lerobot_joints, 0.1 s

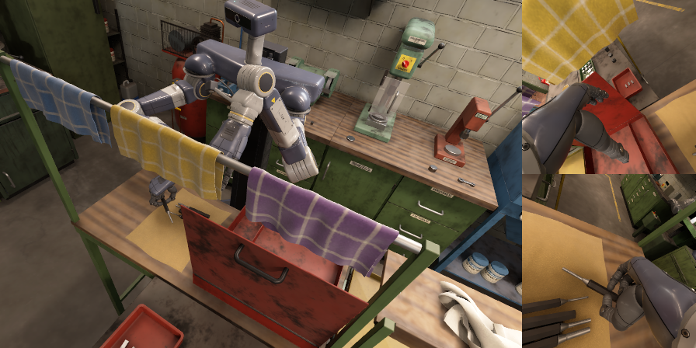R joints 22 74 -96 100 38 -99 107, 487 -84 37, 0 -1 -100, 87 -50 0, 2, tips 18 33 107, 19 56 109, 7 45 65, -10 42 58, -22 41 53. L joints 24 98 -34 74 50 -116 28, 562 189 400, 0 0 -100, -100 0 0, 96, tips 15 12 123, 21 -106 124, 4 -106 125, -13 -107 122, -28 -104 102. Torso joints 555. Base. Camera 1013 450 873, -71 -24 -66, -44 89 15
{"right_j1.pos": 22.1, "right_j2.pos": 74.5, "right_j3.pos": -96.3, "right_j4.pos": 100.0, "right_j5.pos": 38.5, "right_j6.pos": -99.0, "right_j7.pos": 107.5, "right_grip.pos": 2, "right_thumb_x.pos": 18.0, "right_thumb_y.pos": 33.4, "right_thumb_z.pos": 107.0, "right_index_x.pos": 18.7, "right_index_y.pos": 56.3, "right_index_z.pos": 108.5, "right_middle_x.pos": 6.8, "right_middle_y.pos": 44.9, "right_middle_z.pos": 64.8, "right_ring_x.pos": -10.0, "right_ring_y.pos": 41.9, "right_ring_z.pos": 57.6, "right_little_x.pos": -21.7, "right_little_y.pos": 40.9, "right_little_z.pos": 52.7, "left_j1.pos": 24.2, "left_j2.pos": 97.8, "left_j3.pos": -34.4, "left_j4.pos": 74.0, "left_j5.pos": 50.1, "left_j6.pos": -115.6, "left_j7.pos": 28.3, "left_grip.pos": 100, "left_thumb_x.pos": 15.0, "left_thumb_y.pos": 12.0, "left_thumb_z.pos": 123.1, "left_index_x.pos": 21.1, "left_index_y.pos": -105.7, "left_index_z.pos": 124.2, "left_middle_x.pos": 4.0, "left_middle_y.pos": -106.2, "left_middle_z.pos": 125.3, "left_ring_x.pos": -12.5, "left_ring_y.pos": -106.9, "left_ring_z.pos": 121.5, "left_little_x.pos": -28.2, "left_little_y.pos": -104.4, "left_little_z.pos": 102.2, "t1.pos": 555.1, "forward.pos": 0.0, "left.pos": 0.0, "turn_left.pos": 0.0}

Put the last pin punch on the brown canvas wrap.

{"right_j1.pos": 20.6, "right_j2.pos": 75.3, "right_j3.pos": -97.1, "right_j4.pos": 102.7, "right_j5.pos": 38.5, "right_j6.pos": -95.8, "right_j7.pos": 103.8, "right_grip.pos": 0, "right_thumb_x.pos": 18.0, "right_thumb_y.pos": 37.4, "right_thumb_z.pos": 105.0, "right_index_x.pos": 19.4, "right_index_y.pos": 51.8, "right_index_z.pos": 106.2, "right_middle_x.pos": 6.8, "right_middle_y.pos": 44.6, "right_middle_z.pos": 65.0, "right_ring_x.pos": -10.2, "right_ring_y.pos": 41.2, "right_ring_z.pos": 57.9, "right_little_x.pos": -21.1, "right_little_y.pos": 40.8, "right_little_z.pos": 53.0, "left_j1.pos": 24.2, "left_j2.pos": 97.9, "left_j3.pos": -34.4, "left_j4.pos": 73.9, "left_j5.pos": 50.2, "left_j6.pos": -115.6, "left_j7.pos": 28.2, "left_grip.pos": 100, "left_thumb_x.pos": 15.0, "left_thumb_y.pos": 12.0, "left_thumb_z.pos": 123.1, "left_index_x.pos": 21.1, "left_index_y.pos": -105.7, "left_index_z.pos": 124.2, "left_middle_x.pos": 4.0, "left_middle_y.pos": -106.2, "left_middle_z.pos": 125.3, "left_ring_x.pos": -12.6, "left_ring_y.pos": -106.9, "left_ring_z.pos": 121.5, "left_little_x.pos": -28.1, "left_little_y.pos": -104.4, "left_little_z.pos": 102.2, "t1.pos": 553.9, "forward.pos": 0.0, "left.pos": 0.0, "turn_left.pos": 0.0}
